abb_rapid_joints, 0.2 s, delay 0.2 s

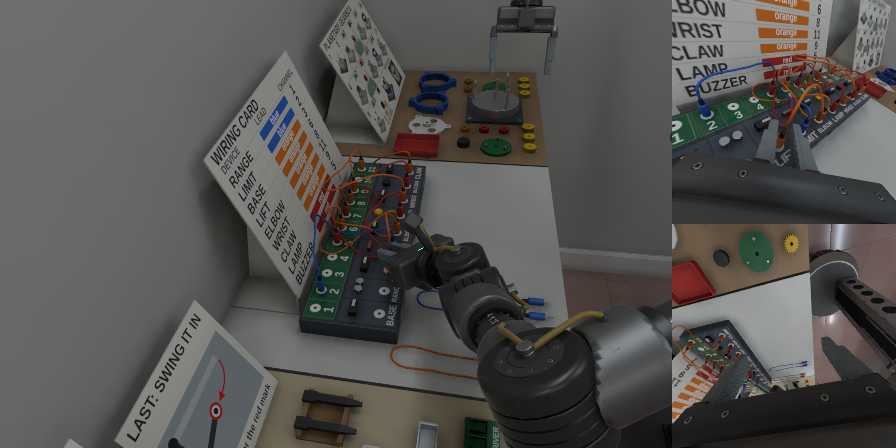R joints 143 75 -130 122 -74 34 51, 381 -392 244, 0 42 -91, -100 0 0, 100. L joints 75 35 -111 109 7 -33 -100, 590 47 85, 64 -63 -43, -70 -71 0, 18. Torso joints 710. Base. Camera 469 762 739, 23 -75 -63, -97 -23 -8
T_ROB_R: MoveAbsJ [142.9,75.0,-130.0,122.5,-73.6,33.9,51.0], vmax, fine, tool0;
T_ROB_R: g_MoveTo 99.9;
T_ROB_L: MoveAbsJ [74.7,35.0,-111.0,109.3,7.3,-33.1,-99.8], vmax, fine, tool0;
T_ROB_L: g_MoveTo 17.7;
Set_torso [710.1];
Set_base [0.0,0.0,0.0];

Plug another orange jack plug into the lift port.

T_ROB_L: MoveAbsJ [74.5,34.9,-111.1,109.1,7.4,-33.0,-99.9], vmax, fine, tool0;
T_ROB_L: g_MoveTo 0.0;
Set_base [0.1,0.0,0.0];
